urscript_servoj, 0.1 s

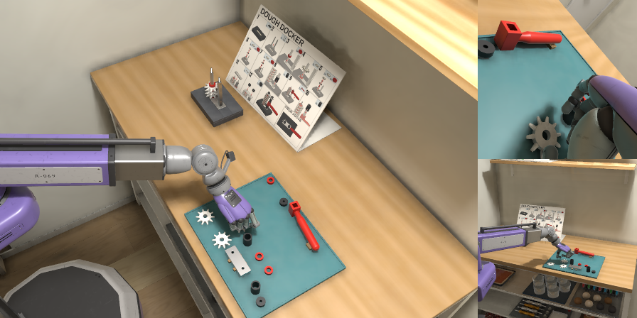R joints 37 81 98 -32 -59 61, 526 -454 32, 0 0 -100, 7 -100 0, 25, tips 16 18 106, 16 79 105, 6 36 87, -9 31 78, -18 33 70. Torso joints 708. Base. Camera 29 -940 1172, 45 44 -78, 70 -71 0
servoj([0.6485, 1.4051, 0.098, -0.5614, -1.0263, 1.0571])
rq_move(188)
set_thumb([0.016, 0.018, 0.106])
set_index([0.016, 0.079, 0.105])
set_middle([0.006, 0.036, 0.087])
set_ring([-0.009, 0.031, 0.078])
set_little([-0.018, 0.033, 0.070])
set_torso([0.708])
set_base([0.000, 0.000, 0.0000])

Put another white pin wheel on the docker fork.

servoj([0.6482, 1.3887, 0.100, -0.5676, -1.0129, 1.0688])
set_index([0.016, 0.078, 0.105])
set_little([-0.018, 0.032, 0.070])
